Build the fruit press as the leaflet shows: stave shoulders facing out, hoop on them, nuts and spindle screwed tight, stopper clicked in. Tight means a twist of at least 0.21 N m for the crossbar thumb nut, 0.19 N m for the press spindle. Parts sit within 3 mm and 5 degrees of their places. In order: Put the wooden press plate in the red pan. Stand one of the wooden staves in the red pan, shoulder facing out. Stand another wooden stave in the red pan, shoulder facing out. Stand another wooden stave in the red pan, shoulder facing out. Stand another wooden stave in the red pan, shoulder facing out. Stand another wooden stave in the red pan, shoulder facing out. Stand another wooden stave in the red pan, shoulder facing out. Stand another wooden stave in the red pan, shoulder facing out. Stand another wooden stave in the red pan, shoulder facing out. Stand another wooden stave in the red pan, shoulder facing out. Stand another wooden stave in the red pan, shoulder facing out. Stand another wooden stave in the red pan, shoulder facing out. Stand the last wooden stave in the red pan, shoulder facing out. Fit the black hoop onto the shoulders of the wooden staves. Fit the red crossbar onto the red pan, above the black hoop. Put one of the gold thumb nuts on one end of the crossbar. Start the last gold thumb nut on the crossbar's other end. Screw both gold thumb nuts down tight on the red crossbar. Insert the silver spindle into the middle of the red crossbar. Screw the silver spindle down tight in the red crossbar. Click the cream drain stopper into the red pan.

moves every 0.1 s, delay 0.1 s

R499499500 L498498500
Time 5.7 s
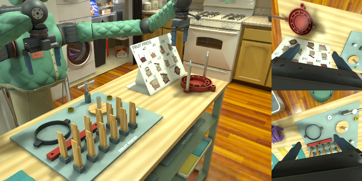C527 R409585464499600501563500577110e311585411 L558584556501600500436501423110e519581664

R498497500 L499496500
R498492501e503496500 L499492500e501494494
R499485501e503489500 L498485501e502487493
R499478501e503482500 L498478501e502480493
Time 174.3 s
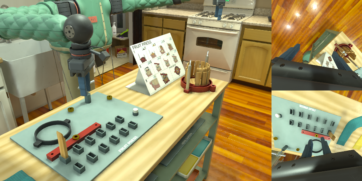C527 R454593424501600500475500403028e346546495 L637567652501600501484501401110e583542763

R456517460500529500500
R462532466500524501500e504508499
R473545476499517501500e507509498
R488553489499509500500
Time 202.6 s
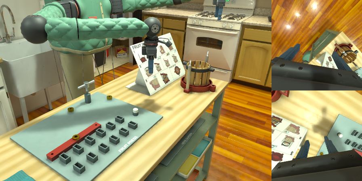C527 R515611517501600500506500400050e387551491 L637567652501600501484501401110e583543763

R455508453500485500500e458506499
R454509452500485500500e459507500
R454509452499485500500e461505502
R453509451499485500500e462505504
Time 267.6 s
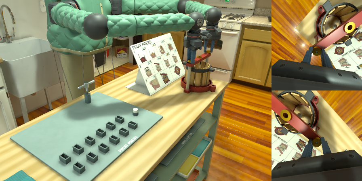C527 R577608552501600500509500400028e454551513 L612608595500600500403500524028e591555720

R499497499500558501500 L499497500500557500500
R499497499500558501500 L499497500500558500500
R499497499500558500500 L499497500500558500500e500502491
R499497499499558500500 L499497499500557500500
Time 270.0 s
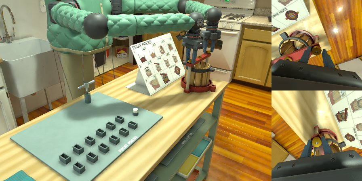C527 R575608549499600500445500583038e454551513 L612608593499600500597500525038e591553720

R499498500500490500500 L498498500500491500500
R499498499500469500500 L498498500500473500500
R499498499500451500500 L498499500500458500500
R499498500500444500500 L498499500500452500500e500502491
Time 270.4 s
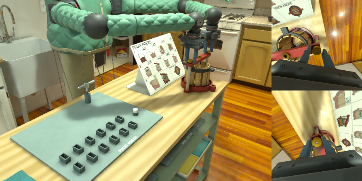C527 R576608549499600499418500557038e454551513 L613608594499600500584501555038e591554720

R499498500500443500500 L499498500500451500500
R498498500500443500500 L499497500500451499500
R498498500500442500500 L498498500500451500500e500504490
R498498500500443500500 L498498500500452500500
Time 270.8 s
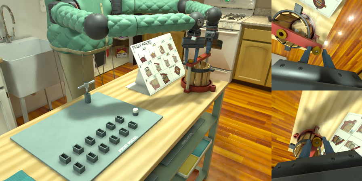C527 R577608550500600499402499479038e454551513 L613608594500600499529501596038e591554720

R499499500500443499500 L498498500500451500500
R499499500500443499500 L498499500500451500500e500504490
R498498500500443500500 L498498499500451500500
R498498500500444500500 L499497500500452500500
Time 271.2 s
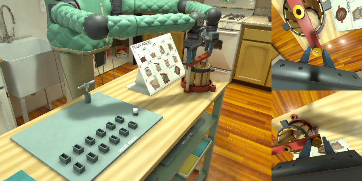C527 R577608551501600499448500415038e454552513 L613608595500600499460501592038e591554720

R498498500501443500500 L498499500500451500500e500504490
R499499500501443500500 L499498500500451500500
R499498500500443500500 L498498500500451500500
R498498500500443500500 L498498500500452500500e500503490
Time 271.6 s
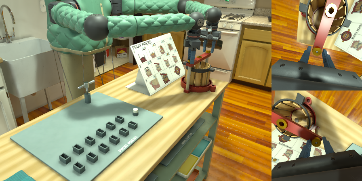C527 R577608552500600500526500403038e454552513 L612608595500600499411501545038e591554720

R498498500500442500500 L498498500500451500500
R498498500500443499500 L499497500500451500500
R498498500500454499500 L498499500500460500500e500503490
R499498500500475500500 L498498500500478500500
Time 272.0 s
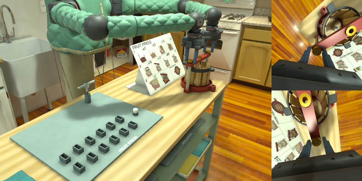C527 R576608552501600501586500449038e454552513 L611608595501600500402501481038e591554720

hold
hold
R498499500 L499498500
R498499500501500500462 L499498500500501500462
hold
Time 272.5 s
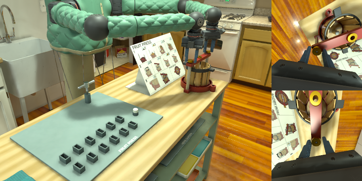C527 R576608552500600501589500455038e454553513 L611608595500600500403500475038e591554720

R498498500500500500500
hold
hold
hold
R499498500500509499500 L499498500500508499500
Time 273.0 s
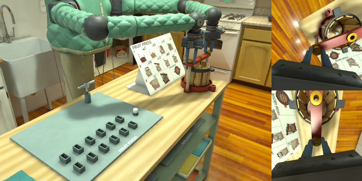C527 R575608552500600501589501455028e454553513 L611608595500600500403500475028e591554720

R499498500500529499500e507501504 L499498500500524499500e500505491
R499498500500545500500 L499498500500538500500
R499498500499551500500 L499498500500544499500
R499498500499552500500 L499498500500545499500e500501491
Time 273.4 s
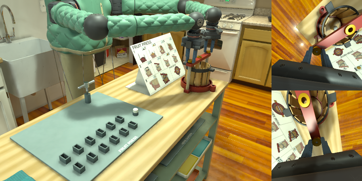C527 R576608552500600501562501422028e454552513 L612608595500600500401500513028e591555720

R499498500499553500500 L499498500500545500500
R500498499499553499500 L499498500500545500500
R500498499499552500500 L499498500500544499500e500503490
R500498499499551500500 L499498500500544499500
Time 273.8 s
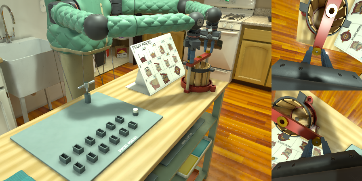C527 R577608552500600500492501400028e454552513 L612608595500600499429500570028e591554720

R500498499499551499500 L499498500500544500500
R500498499499553499500 L499498500500545500500e500502490
R500498498499552500500 L499498500500544500500
R500498498499552500500 L499498500500544499500
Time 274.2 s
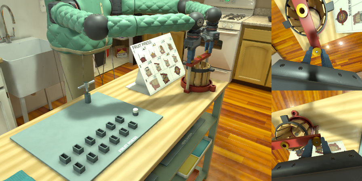C527 R577608551500600500428500431028e454552513 L613608595499600500483500599028e591554720

R500498498499553500500 L499498500500545500500e500501491
R499498498499549500500e506501504 L499498500500542500500
R499498498499542500500 L499498500500538500500
R499498498499535500500 L499498499500534499500
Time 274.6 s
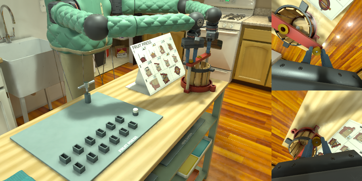C527 R577608550500600500400500494028e454552513 L613608594499600500544500590028e591553720

R499498498499530500500 L499498500500529499500
R499498498499522500500 L499498499500521500500
R499498498499512500500 L499498500500511500500
hold
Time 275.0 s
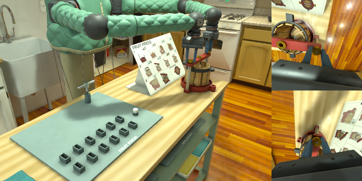C527 R576608550500600500404500530028e454552513 L613608594499600500572500569029e591554720

hold
R498498500500500500500
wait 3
R498498500500500500518 L499498500500501499522
hold
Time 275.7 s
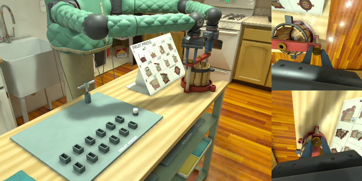C527 R576608549499600499405500531028e454552513 L613608594499600500573500568028e591554720

hold
hold
L498497499500500500500
R498489500500501500500 L498488500
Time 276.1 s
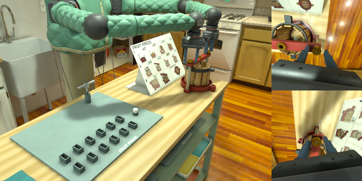C527 R576608549499600499405500531046e454551513 L613608594500600500574500568050e591553720

R498477499 L498476500
R492462498 L502461506
R482452496500501500500 L507450513e500484499
R465456492500503500500 L518457526e499485511
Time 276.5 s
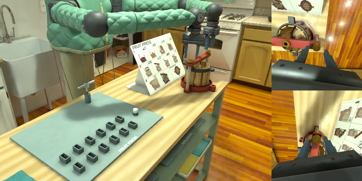C527 R574597549499600499405500532046e451545512 L614597595500600500574500568050e591548722

R450470487500503500500 L529475538e499493521
R439487485500504500500 L539494549e499505527
R438491485500504500500 L543500550e498505529
R435500485500504501500 L542508550e498507525
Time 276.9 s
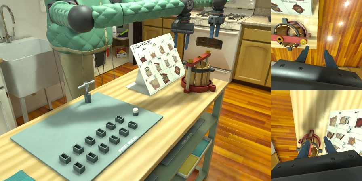C527 R554586544500600499407501537046e431542501 L627588612500600500574500568050e590546736

R435503485501504501500 L539507546e498508520
R435504484501504500500 L530505537e498505514
R435504483500504500500 L521503527
R435505483500504501500 L510501515
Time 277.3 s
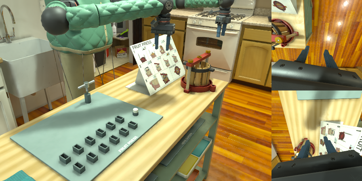C527 R528588537500600499409501542046e405544493 L642592629499600500574501568050e588548746

R437504484501504501500 L503498505
R437506485501504501500e444505495
R436506484500504501500
R437504485500503500500
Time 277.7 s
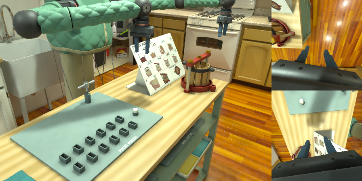C527 R502590530500600499412500547046e379545491 L644592632500600500574500568050e588547747

R435505485500504500500
R437505485500504500500
R436506484500504501500
R438506485501504501500 L499499500
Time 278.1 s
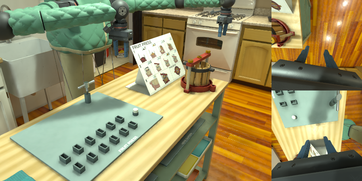C527 R476592524500600499414501552046e350549494 L644592632500600500574500568050e588547747

R437508485501504501500e436505518
R438513487500504500500e439504522
R439519487500503500500
R450531490500503501500
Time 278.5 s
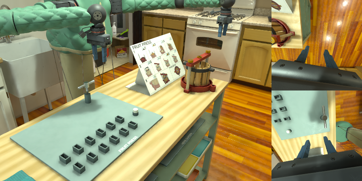C527 R450597517500600499417501556046e321551503 L643592632500600500574500568050e588548747

R462544491
R479553496
R491555499500501500500
R498546501
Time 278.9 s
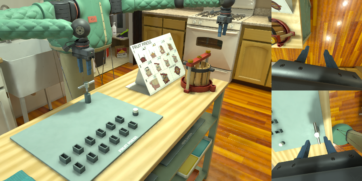C527 R437616514499600500419500558046e311555509 L643592632500600500574500568050e588548746

R499533502
R500516502
R500505502
hold
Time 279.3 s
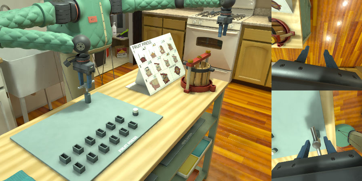C527 R437629514499600500419500559046e311556509 L643592631500600500574500568050e588548747

hold
hold
hold
hold
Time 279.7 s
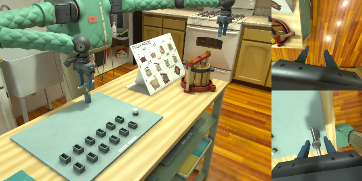C527 R437629514499600499419500559046e311556509 L644592631500600500574500568050e588548746

R501498502 L500499503
hold
hold
hold
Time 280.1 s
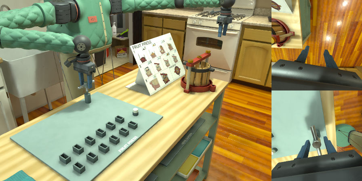C527 R437629514499600499419500559046e312556508 L644592632500600500574500568050e588548747

R500499501500500500460
R500499501500500500460
R499499501500500500460
R499498501500500500474
hold
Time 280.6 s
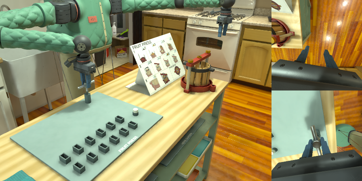C527 R437629514500600500419500559025e312556508 L644592632500600500574500568050e588548747

hold
R499492501
R500480501
R500463500
R501447500
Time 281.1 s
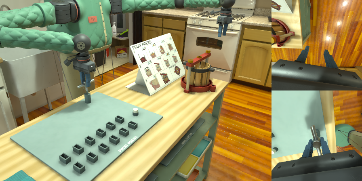C527 R437624514499600500419500559025e311555509 L644592632500600500574500568050e588548747

R501438501
R502435502499499500500e509489495 Le501502492
R511440505500493500500e521489489
R527446511500485500500e540490479
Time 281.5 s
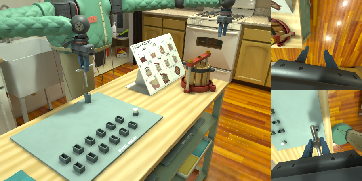C527 R438600514500600499418500558025e313551508 L644592632500600500574500568050e588548747

R542456516500478501500e557488472
R552466520500473500500
R556473522500470500500
R557478524500468500500
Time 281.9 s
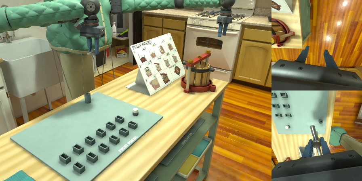C527 R456584521500600499404500528025e336546498 L644592632500600500574500568050e588548747

R557482524500468499500
R558485523500468499500e574491485
R558487521500468499500e576491490 L499498501
R560487521499467500500e577492493
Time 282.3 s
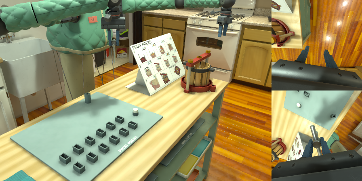C527 R481577530500600499402500482025e365542492 L644592632500600500574500568050e588548747

R560488521500467499500e574496497
R560487521500468499500e572495501
R558487520500469499500
R557485521500468499500
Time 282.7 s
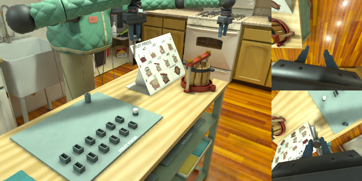C527 R507573540500600499421500439025e394539492 L644593632500600500574500568050e588548747

R556486520500468499500
R558486520500468499500
R558487520500468500500
R558486520500467500500e566495522
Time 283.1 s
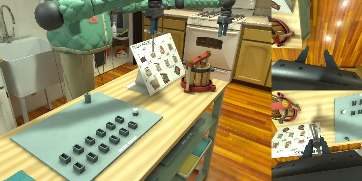C527 R531568549500600500456500410025e420537498 L644592632500600500574500568050e588548747

R558486520500467499500e563493525
R557486520500467499500
R556487520500468499500
R558487520500468499500
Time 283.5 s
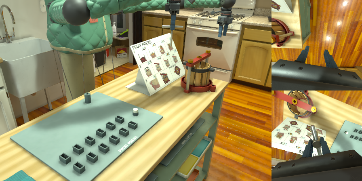C527 R555563559500600500502500400025e444533509 L644593632500600500574500568050e588548747

R559490520500468499500
R558493520500468499500
R555501520500468499500
R553513519500470498500
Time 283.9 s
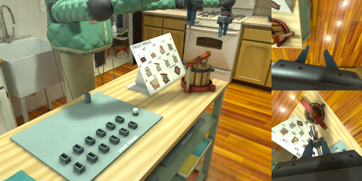C527 R580560569499600501547501412025e466532524 L644593632500600500574500568050e588548747

R541529513500477499500
R522543506499487499500
R506544500500495499500
R499534498
